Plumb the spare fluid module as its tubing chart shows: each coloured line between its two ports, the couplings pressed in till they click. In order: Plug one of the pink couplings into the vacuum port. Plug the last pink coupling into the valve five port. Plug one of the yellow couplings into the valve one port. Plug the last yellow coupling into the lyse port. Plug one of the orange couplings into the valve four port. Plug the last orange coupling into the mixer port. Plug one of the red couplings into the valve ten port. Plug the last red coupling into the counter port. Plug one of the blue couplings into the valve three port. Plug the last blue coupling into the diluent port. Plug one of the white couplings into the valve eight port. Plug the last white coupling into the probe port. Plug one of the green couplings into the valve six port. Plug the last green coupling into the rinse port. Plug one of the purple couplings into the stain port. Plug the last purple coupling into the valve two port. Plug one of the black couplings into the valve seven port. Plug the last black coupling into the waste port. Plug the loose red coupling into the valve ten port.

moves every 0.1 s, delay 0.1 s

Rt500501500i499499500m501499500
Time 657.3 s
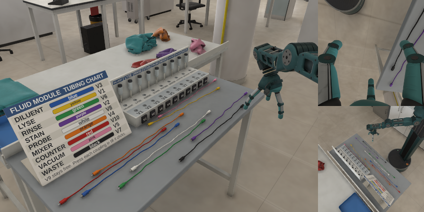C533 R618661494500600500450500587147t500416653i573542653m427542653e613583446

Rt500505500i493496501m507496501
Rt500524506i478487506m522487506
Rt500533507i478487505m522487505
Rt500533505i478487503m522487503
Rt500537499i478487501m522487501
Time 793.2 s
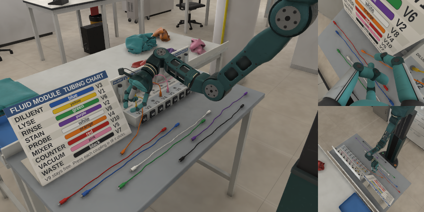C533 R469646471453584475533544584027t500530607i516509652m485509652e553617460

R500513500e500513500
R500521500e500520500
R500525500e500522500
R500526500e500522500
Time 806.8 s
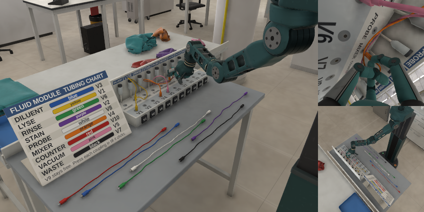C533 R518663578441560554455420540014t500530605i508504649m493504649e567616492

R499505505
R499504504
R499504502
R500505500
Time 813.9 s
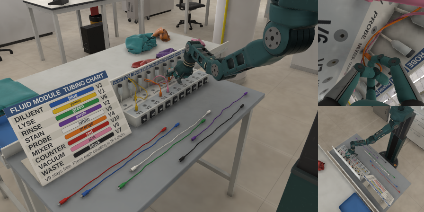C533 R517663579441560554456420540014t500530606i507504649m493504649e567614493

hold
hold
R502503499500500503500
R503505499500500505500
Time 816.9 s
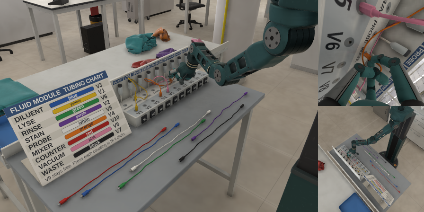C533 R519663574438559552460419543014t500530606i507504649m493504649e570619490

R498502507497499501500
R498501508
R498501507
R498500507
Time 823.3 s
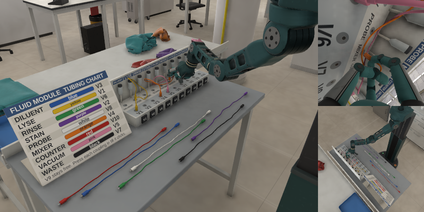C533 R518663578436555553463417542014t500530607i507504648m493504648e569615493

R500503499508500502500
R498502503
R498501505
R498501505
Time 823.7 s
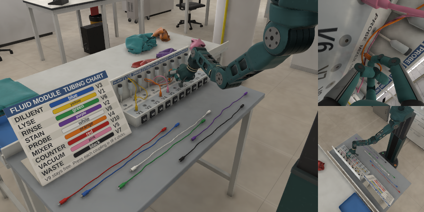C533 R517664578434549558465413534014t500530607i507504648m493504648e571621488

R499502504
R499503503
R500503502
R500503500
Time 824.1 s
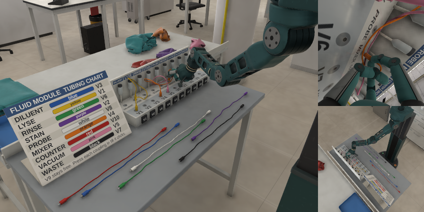C533 R517665580434548558465413534014t500530607i507504648m493504648e570619490

hold
hold
hold
R500503500499500500500
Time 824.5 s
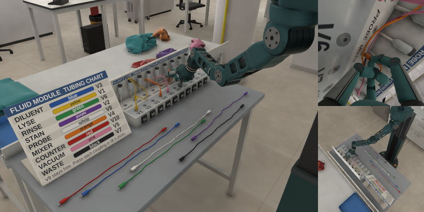C533 R517665580434548558465412534014t500530607i507504648m493504648e570619490

R500504500498500500500
hold
hold
R500506499
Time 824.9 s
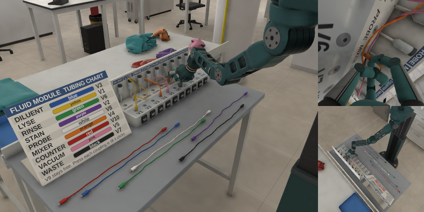C533 R517665580434549557466413535014t500530607i507504648m493504648e570618491

R501509499
R501511498
R502514498
R501514498
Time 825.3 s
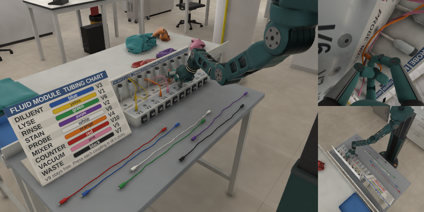C533 R517666580434548558466412534014t500530607i508504648m493504648e570618491

hold
R500508499
R500505499
hold
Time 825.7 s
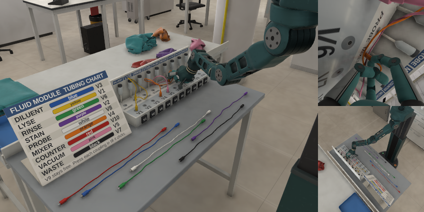C533 R517667580434548558466412534014t500530607i508504648m493504648e570618490

hold
R500500500
R499497500
R499496500
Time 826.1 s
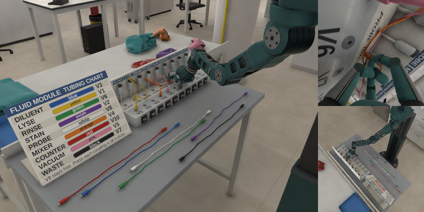C533 R517667579434549557466413535014t500530607i507504648m493504649e570618490

hold
hold
Ri501500498m499501498
Ri509505499m491505499
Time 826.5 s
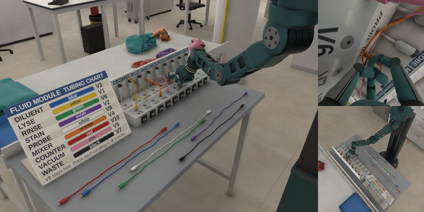C533 R517667579434550557465413536014t500530607i507504648m493504649e570619490

Rt500500499
Rt500499498i510506500m490506500
Ri506504503m494504503
Ri501501504m498501504
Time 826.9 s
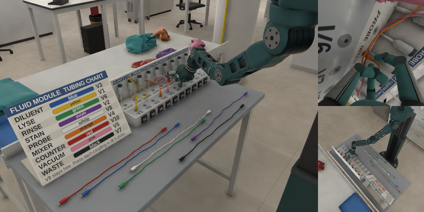C533 R517666579434549557465413535027t500529605i516509647m484509647e570618490

Ri498499503m502499503
Rt500501501i497498503m502499503
Rt500501502
hold
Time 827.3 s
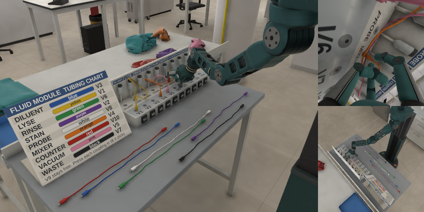C533 R517666579434549557465413535027t500529605i516509652m485509651e570618490

hold
hold
R505496496
R510492492
R517486486
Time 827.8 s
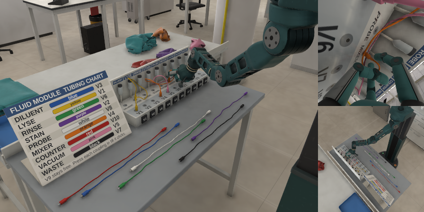C533 R518665578434549557465413535026t500530607i515509652m485509652e571619490

R521479481
R523470479
R521463482500500500500
R515459487
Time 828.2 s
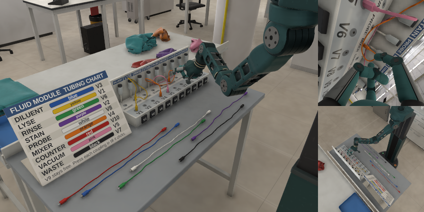C533 R527655571435549557465413535026t500530607i515509652m485509652e576627483

R508458493
R503464497
R500473500
R500482500
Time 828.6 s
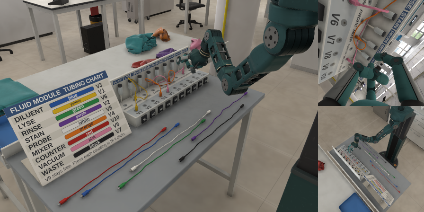C533 R531639568435550557465413535026t500530607i515509652m485509652e577626484

R500487500
R500493500
hold
hold
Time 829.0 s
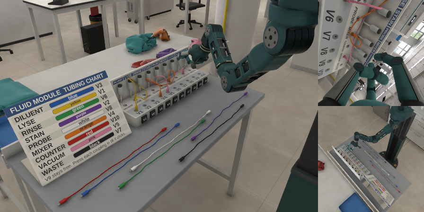C533 R531635568434550557465413535026t500530607i515509652m485509652e576624486

R490502494498502503500
R479504487496505507500
R468505478494508510500
R463504472492510511500
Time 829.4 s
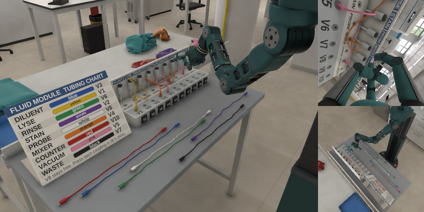C533 R525636564434547558473413540026t500530607i515509652m485509652e575626484

R461503468490510512500
R461502466489510511500
R463501464488510510500
R465500462487510510500
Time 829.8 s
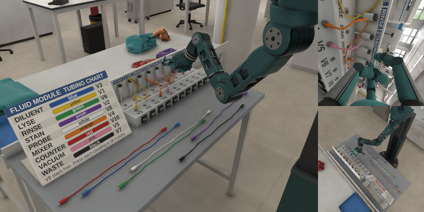C533 R509637551436546562494417555026t500530607i515509652m485509652e570630476

R467499460486509509500
R469499459486508508500
R470499458485508507500
R471500457484508507500
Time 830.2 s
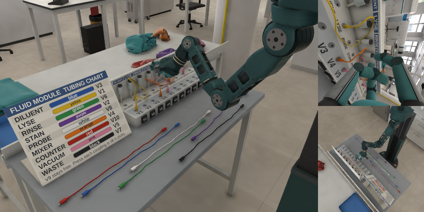C533 R495637534439550561512430571026t500530607i515509652m485509652e565633468

R472499457484508506500
R473500456484508506500
R474500456484508506500
R475501455484508506500
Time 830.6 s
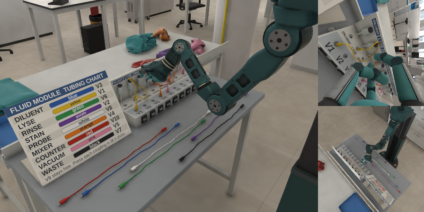C533 R483637515441559556527450582026t500530607i515509652m485509652e560634462

R475501455483508506500
R476502455483508506500
R476502455483507506500
R477503455484507505500
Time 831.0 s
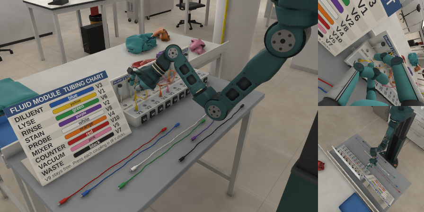C533 R472637496442566548541473587026t500530607i515509652m485509652e556635455

R478505455484507505500
R478507455483507506500
R478508455483507506500
R479509455483507505500
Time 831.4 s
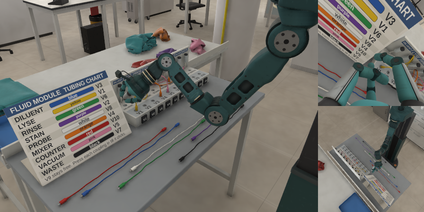C533 R462640476441572537552498586026t500530607i515509652m485509652e554636448

R480510455484507505500
R479511455484507505500
R479511455483507505500
R480511456483507506500
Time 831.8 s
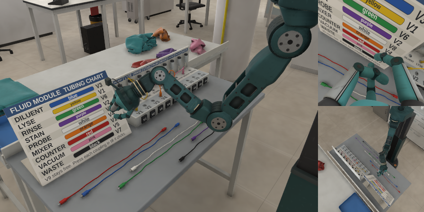C533 R453644457440576526560521577026t500530607i515509652m485509652e554637441

R482511457484507506500
R484511459485507505500
R486509466488505504500
R490507476491503503500
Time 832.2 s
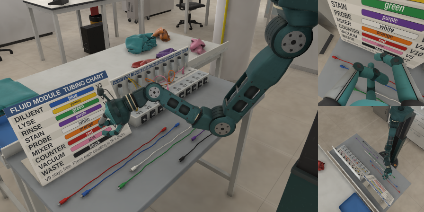C533 R446649438437576515565542563026t500530607i515509652m485509652e554638435

R495504488495502502500
hold
R500500500
hold
